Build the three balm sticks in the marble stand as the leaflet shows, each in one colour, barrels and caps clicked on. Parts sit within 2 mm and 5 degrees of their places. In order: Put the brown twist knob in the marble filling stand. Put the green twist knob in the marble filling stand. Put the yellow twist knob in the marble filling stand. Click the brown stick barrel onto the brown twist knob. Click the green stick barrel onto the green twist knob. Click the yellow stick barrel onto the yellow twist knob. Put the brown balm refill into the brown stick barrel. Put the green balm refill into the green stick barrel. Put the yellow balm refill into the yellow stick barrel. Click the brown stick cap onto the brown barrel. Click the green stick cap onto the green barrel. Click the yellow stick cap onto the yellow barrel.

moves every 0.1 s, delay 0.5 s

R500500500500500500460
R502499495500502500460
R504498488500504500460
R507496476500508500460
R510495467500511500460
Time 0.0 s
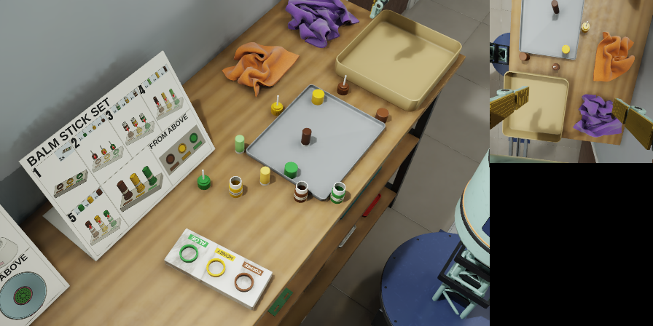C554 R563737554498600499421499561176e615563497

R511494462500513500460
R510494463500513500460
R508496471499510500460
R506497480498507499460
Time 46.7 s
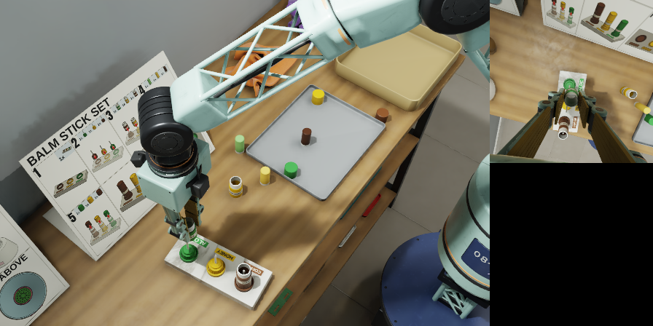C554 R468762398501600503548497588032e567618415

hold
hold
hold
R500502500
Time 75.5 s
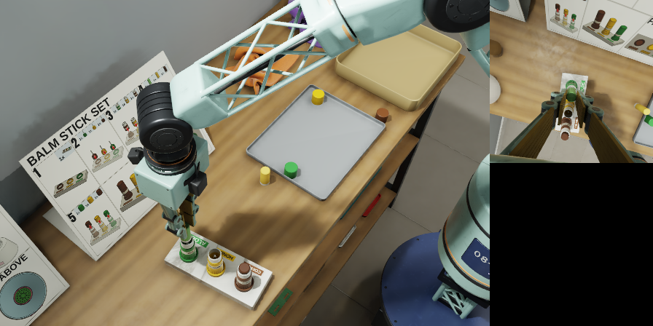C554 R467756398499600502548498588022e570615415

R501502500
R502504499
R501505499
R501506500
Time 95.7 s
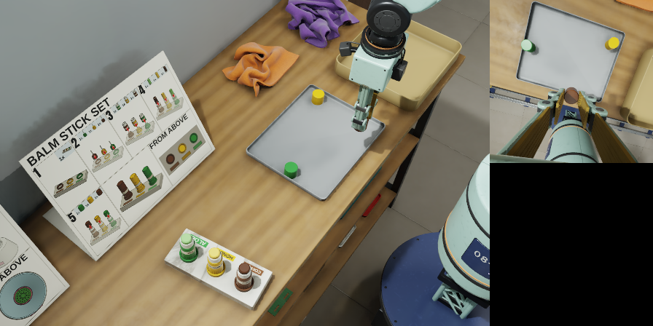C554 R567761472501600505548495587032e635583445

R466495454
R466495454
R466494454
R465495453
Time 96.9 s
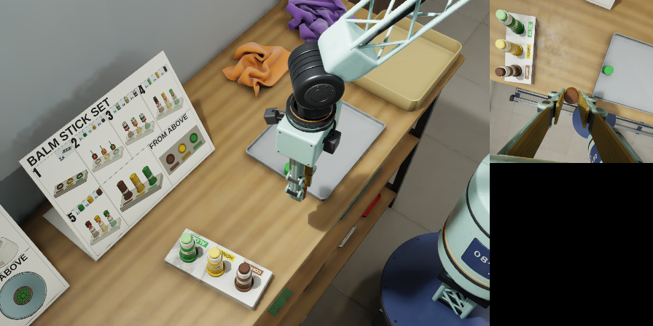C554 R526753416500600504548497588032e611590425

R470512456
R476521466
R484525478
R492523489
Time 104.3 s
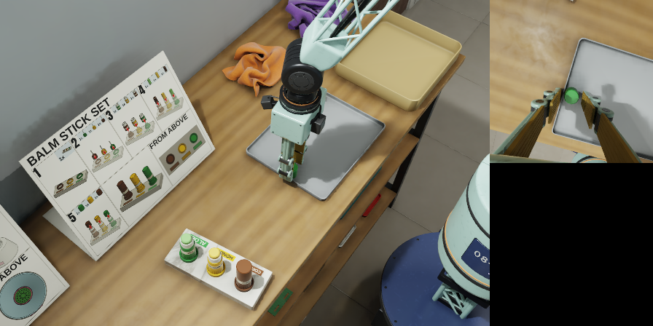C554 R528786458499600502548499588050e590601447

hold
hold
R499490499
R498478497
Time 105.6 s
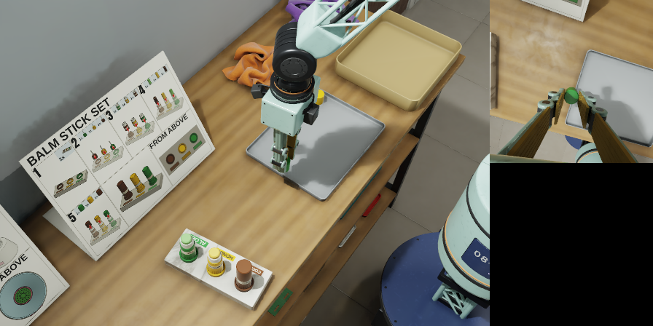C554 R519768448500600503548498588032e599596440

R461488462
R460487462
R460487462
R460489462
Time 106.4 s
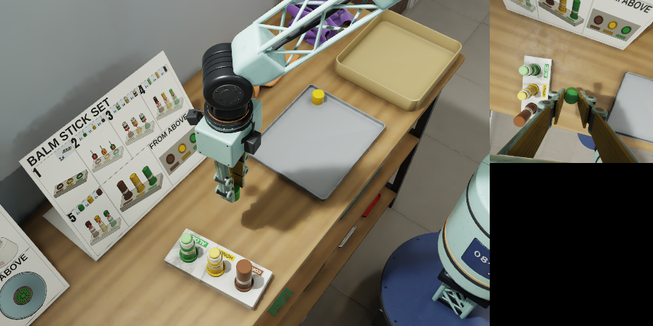C554 R488755418501600503548497588032e585604425

R480522482
R490521490
R497515496
R500508499
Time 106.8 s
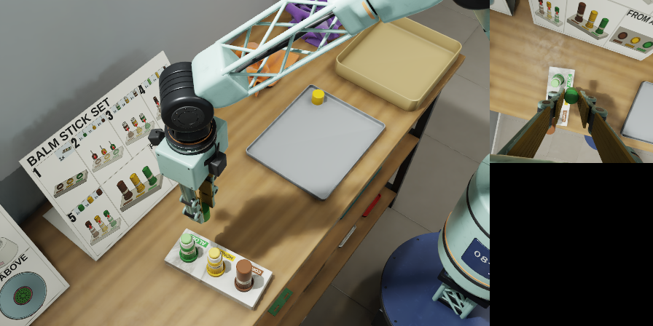C554 R473754403501600503548497588032e574612418

hold
hold
hold
hold
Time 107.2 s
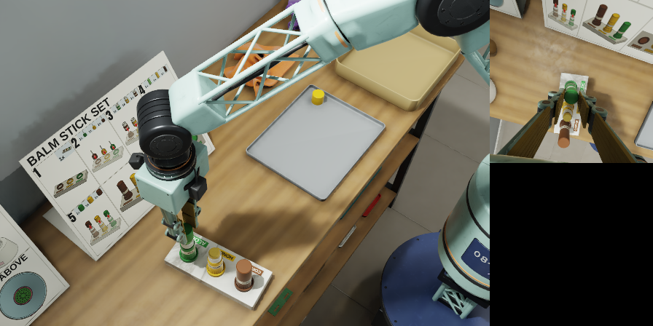C554 R467761398500600502548498588032e568617415

R500502500
R501504500
R501505500
R500505500
R500505500
R500505500
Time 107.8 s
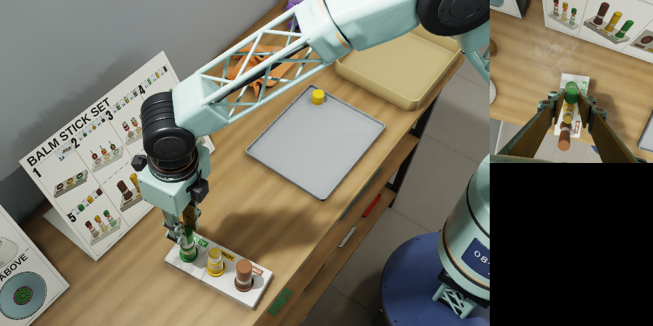C554 R467762398499600502548499588032e568617415

R500505500
R500505500
R500505500
R500505500
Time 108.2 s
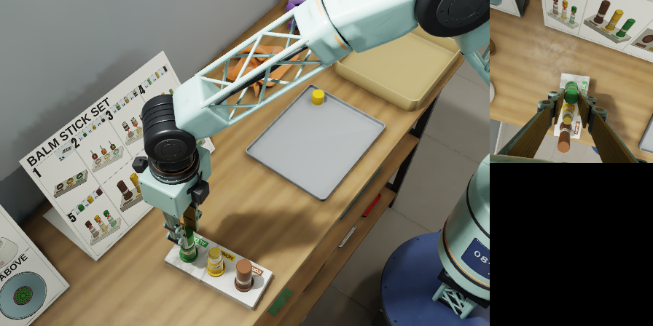C554 R467764398499600502548499588032e567618415

R500505500
R500505500
R500507500
R500508500
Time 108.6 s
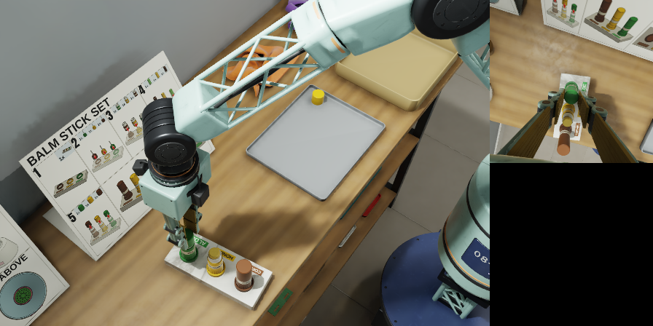C554 R468766398499600502548499588032e567619415

hold
hold
R500504500
R500501500500500500518
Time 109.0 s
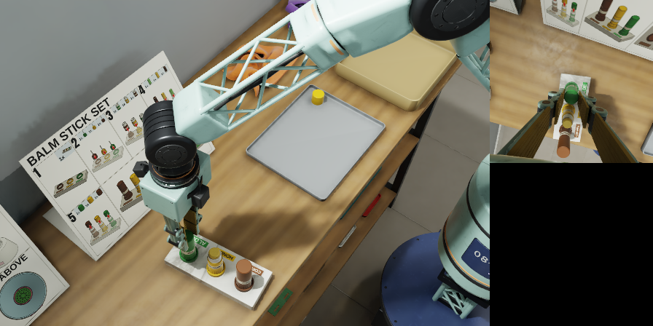C554 R467767398499600502548499588032e566619415

R500500500
hold
hold
hold
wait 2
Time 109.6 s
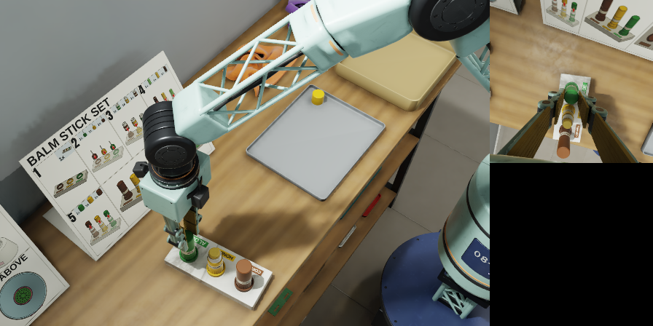C554 R467767398499600502548499588034e566619415

hold
R501489502
R504478505
R512470516
R520474528
R527482539
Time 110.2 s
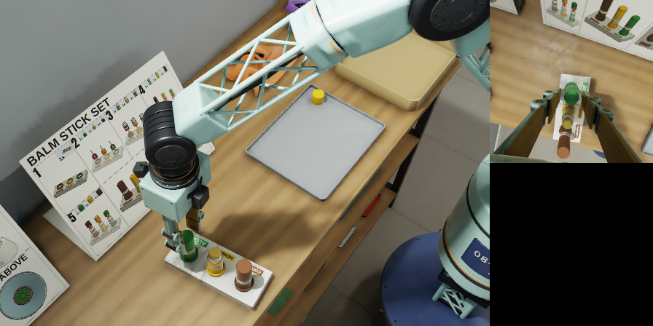C554 R467767398499600502548499588051e566619415

R530491545
R532500547
R533504548
R533506549
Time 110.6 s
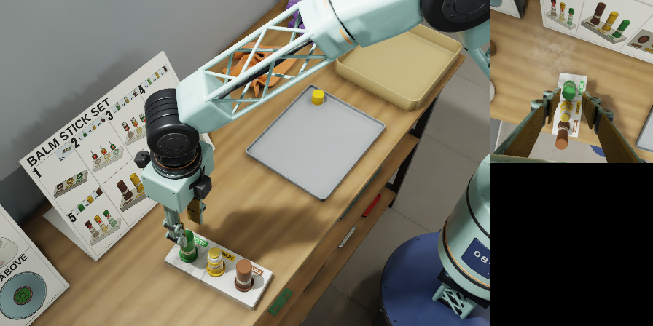C554 R470759402499600502548499588051e573612418

R532508549
R532507549
R531507548
R532507548
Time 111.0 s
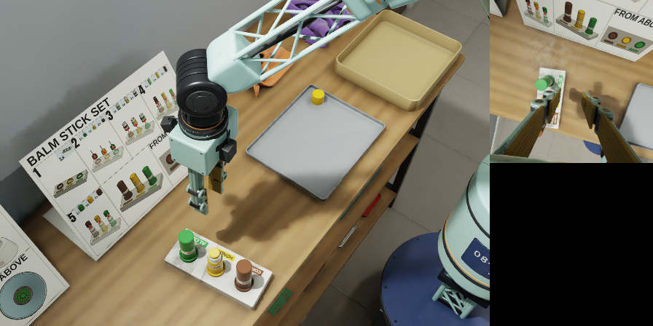C554 R483756420498600501548500588051e584604428

R532507548
R533507549
R532506549
R532507549
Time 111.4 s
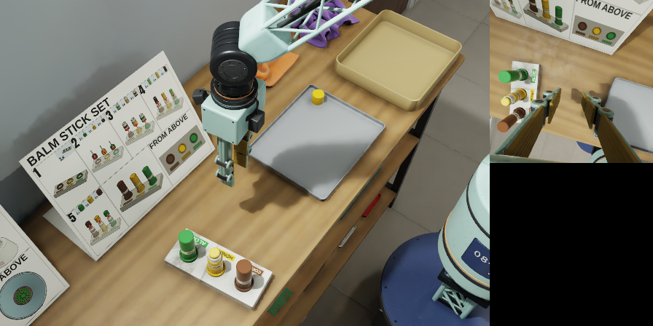C554 R496759440498600500548501588051e591600438

R532508548
R532507548
R531507547
R532507548
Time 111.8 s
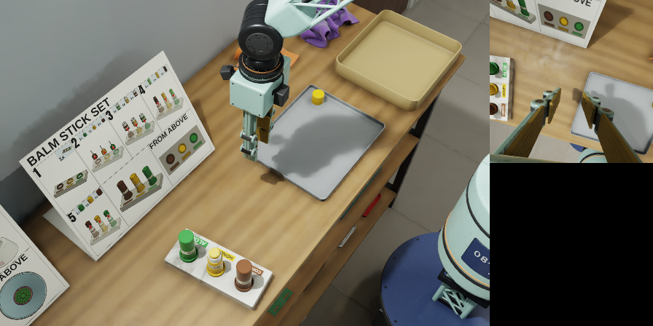C554 R509761460498600500548501588051e598597447

R532507549
R532507548
R532508548
R532511548
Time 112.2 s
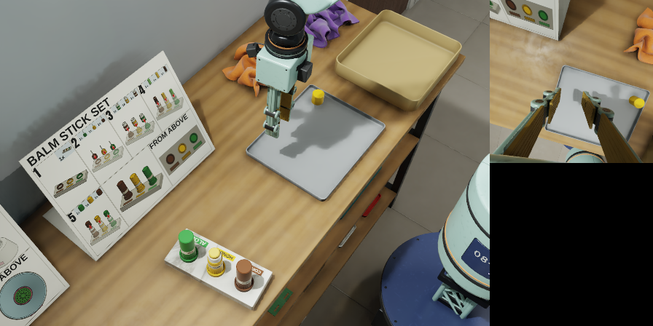C554 R522764479498600500548501588051e604595456

R531515546
R527522541
R523527535
R514526523
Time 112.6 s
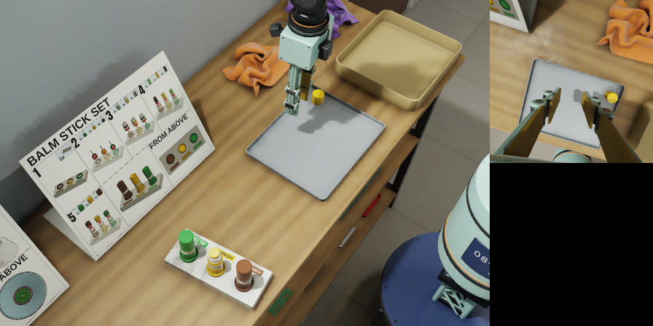C554 R535767499498600500548501588051e609595466

R506521511
R501512503
hold
hold
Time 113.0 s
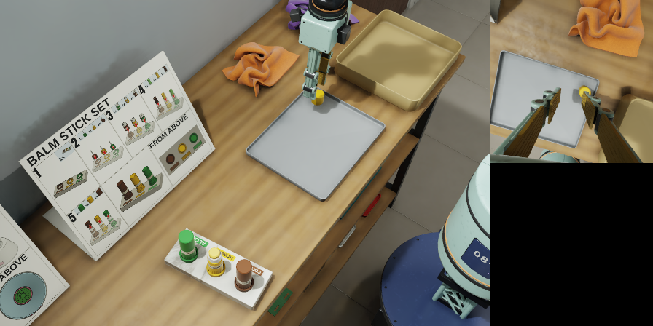C554 R548774517498600500548501588051e609598478

hold
R499506500
R499511500
R499513500
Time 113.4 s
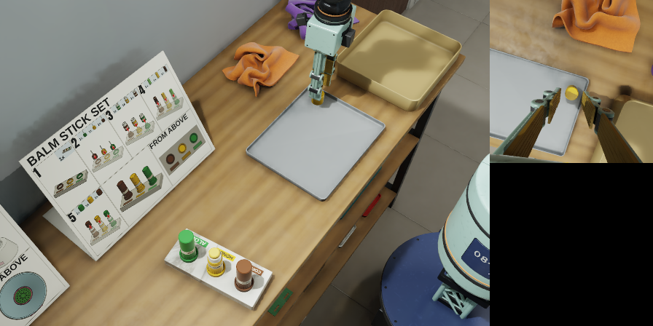C554 R550781521499600501548500588051e606600481

R500510500
R500506500
R500504500
hold
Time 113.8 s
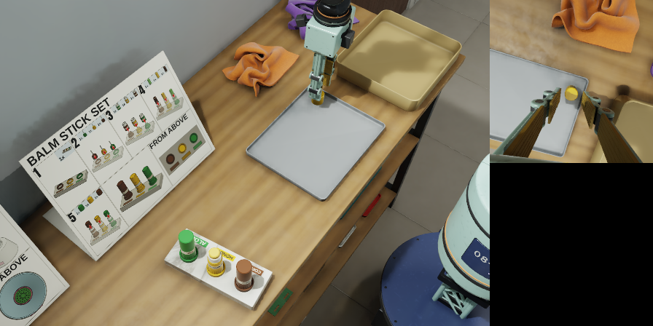C554 R550782521499600502548499588051e605601482

R500501500500500500460
R500500500500500500460
R500500500500500500460
R500500500500500500460
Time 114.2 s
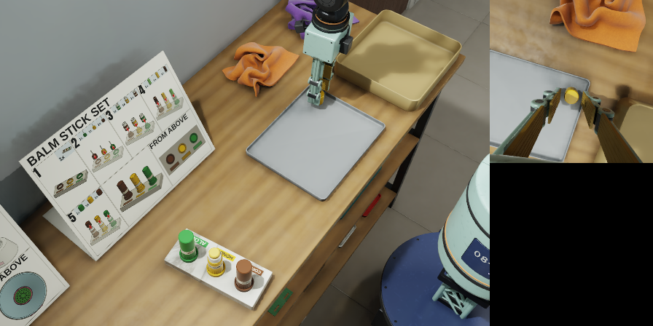C554 R550786521499600502548499588051e603603483

R500500500500500500465
hold
hold
hold
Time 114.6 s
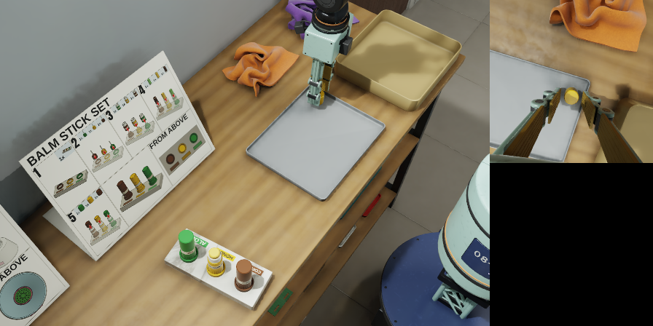C554 R550786521499600502548499588042e603603483

R500489500
R499477499
R497463492
R492458485
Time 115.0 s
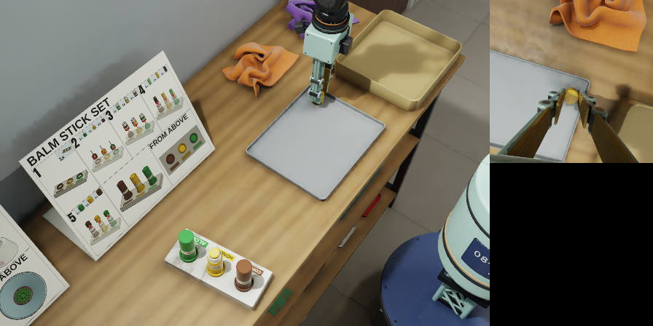C554 R550786521499600502548499588032e603603483

R486461471
R480470461
R475481453
R474486450
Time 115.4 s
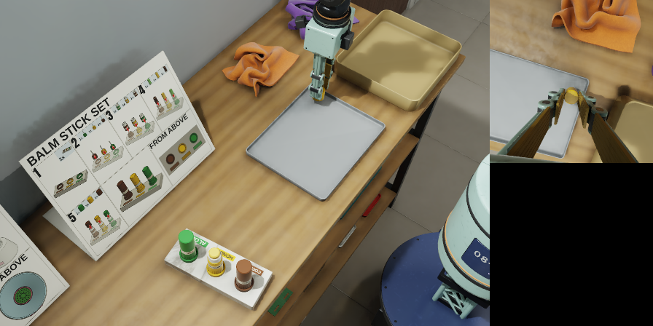C554 R549778520499600502548499588032e608599479

R473491449
R474493449
R474494449
R474494449
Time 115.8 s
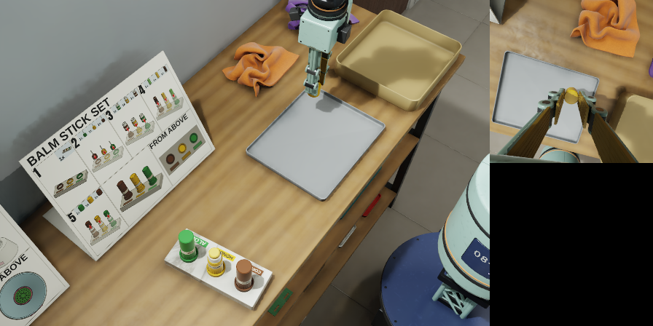C554 R542765506500600504548497588032e613593466

R474494448
R474493448
R473493448
R473494448
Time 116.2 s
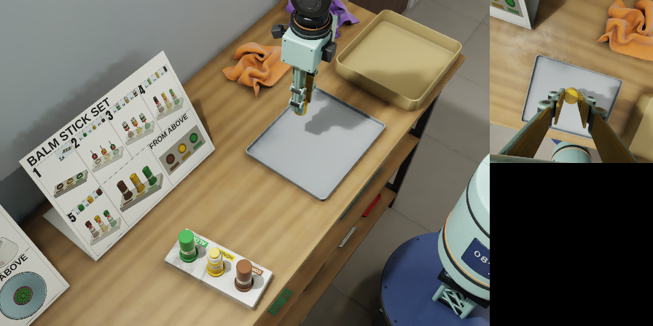C554 R532761485500600504548496588032e610592455

R472494447
R474494447
R474493447
R474494448
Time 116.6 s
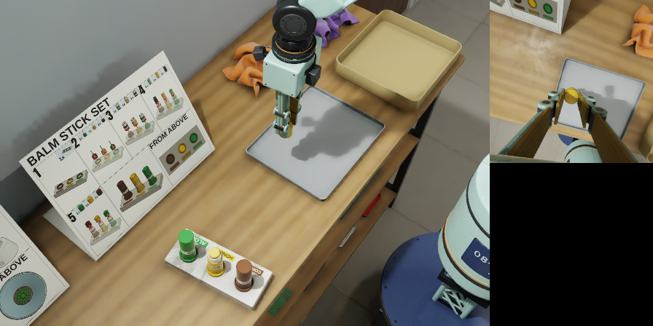C554 R521758464500600504548497588032e606593446

R473494448
R474495448
R474494448
R474494448
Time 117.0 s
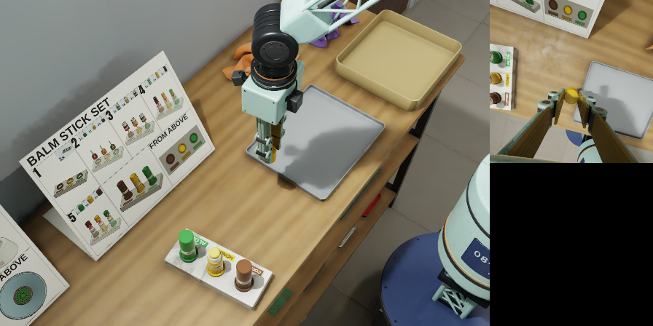C554 R510755443500600504548497588032e601595436

R473496448
R473499448
R474505450
R476512453
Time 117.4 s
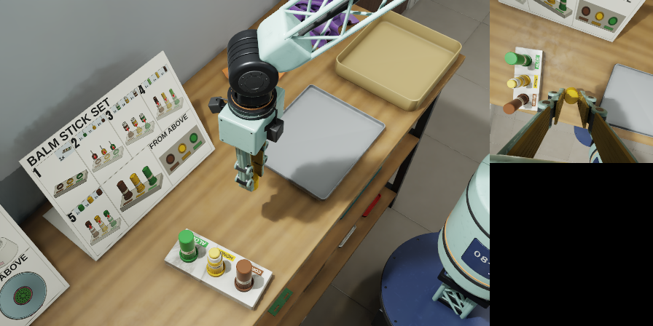C554 R500752422500600504548497588032e595598427

R481520463
R486524474
R492522487
R496517495
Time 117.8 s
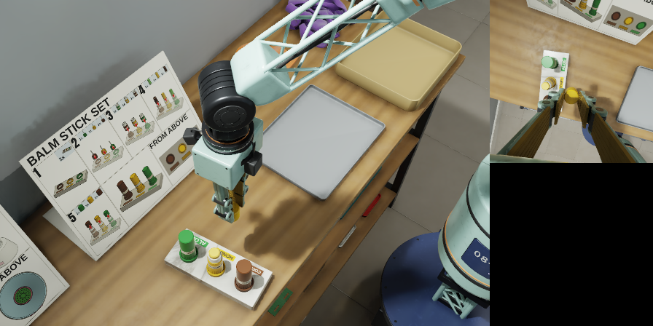C554 R490751401500600503548497588032e587603417

R499509500
hold
R501500500
hold
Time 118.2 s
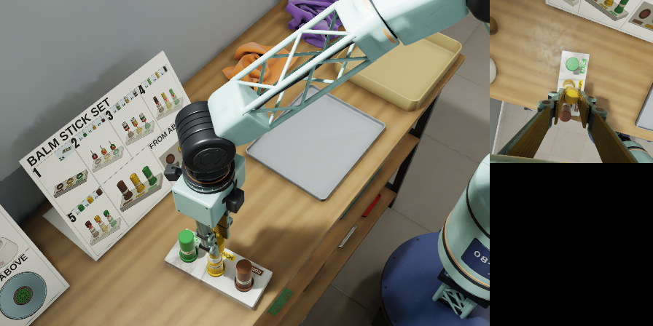C554 R484760389500600503548497588032e579609411

hold
hold
R499501500
R499503500
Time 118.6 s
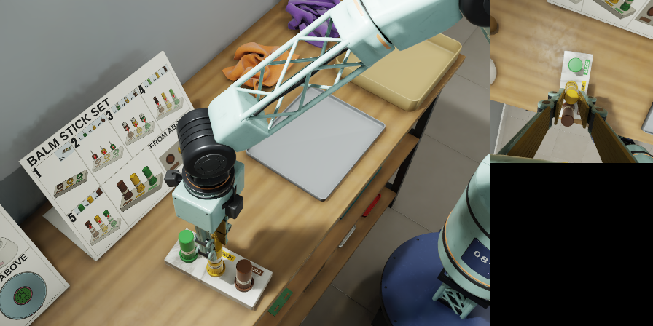C554 R483762389499600502548499588032e579610411

R499505500
R500506500
R500505500
R500505500
R499505500
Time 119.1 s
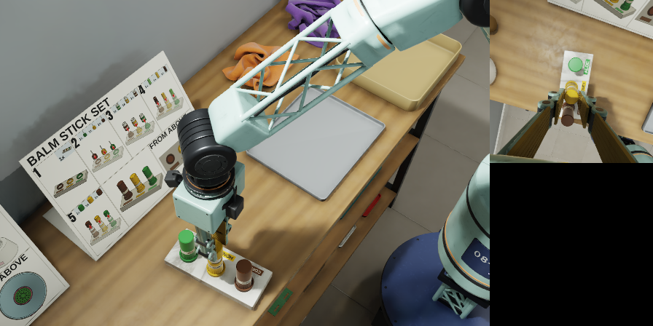C554 R483762389499600502548499588032e578610411

R499506500
R500505500
R500505500
R500505500
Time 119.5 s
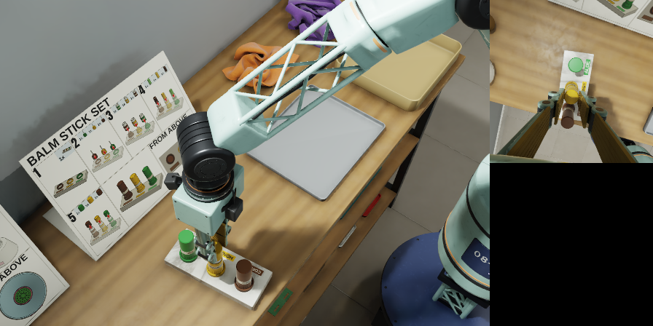C554 R483764389499600502548499588032e577611411

R500505500
R500506500
R500508500
R500508500
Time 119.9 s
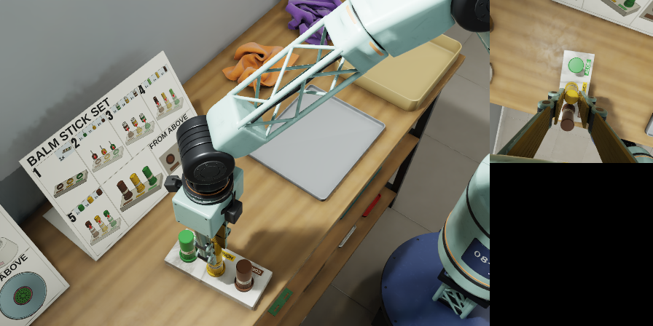C554 R483766389500600502548499588032e576612411

hold
hold
R500503500
R500500500500500500518
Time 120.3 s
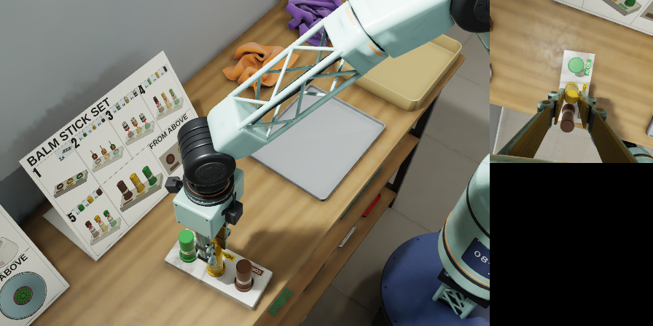C554 R483767389499600502548499588032e576612410

R500499500
hold
hold
hold
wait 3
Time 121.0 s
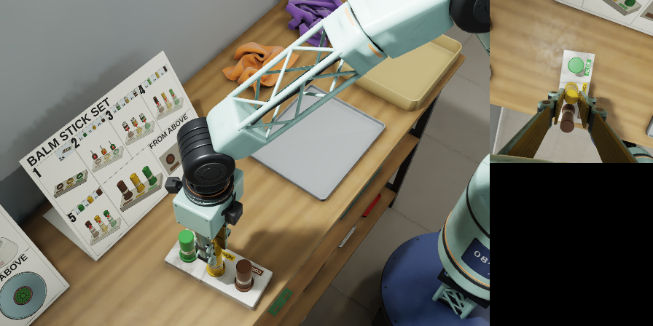C554 R483767389499600502548499588040e576612410

R500492500
R501482500500500500540
R501469500
R500463500
R500461500
R500464500
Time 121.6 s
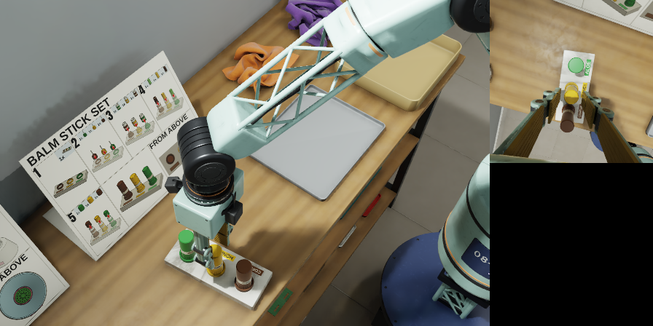C554 R483766389499600502548499588051e576611411

R500472500
R500481500
R500492500
R500498500
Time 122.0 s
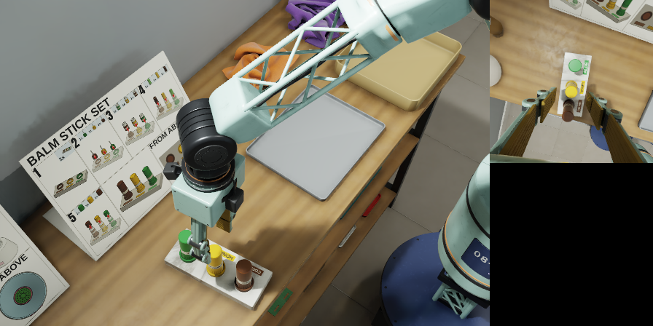C554 R483752389499600502548499588086e583606412

hold
R500500500
hold
hold
